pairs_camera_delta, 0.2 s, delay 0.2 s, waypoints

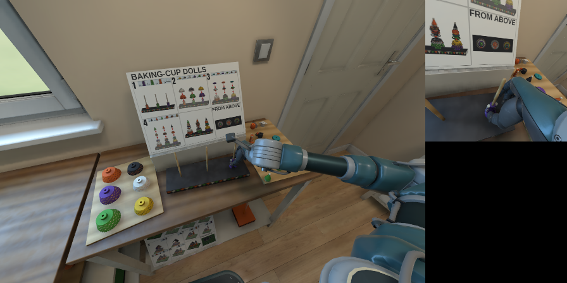R 92 74 586, -36 60 72, 31 -65 69, 17, tips 15 24 125, 15 69 126, 6 43 74, -10 40 66, -21 39 60. Base. Head -14 43. Camera 1283, 0 -73 -68

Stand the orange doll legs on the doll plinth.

position x=+32 y=-23 z=-19 grip=+4 thumb thumb_x=+0 thumb_y=-4 thumb_z=+0 index index_x=+0 index_y=+3 index_z=+0 middle middle_x=+0 middle_y=+0 middle_z=+0 ring ring_x=+0 ring_y=+0 ring_z=+0 little little_x=+0 little_y=+0 little_z=+0 | base forward=+0 left=+0 turn_left=+0.0 | head pan=+0.2 tilt=+0.0
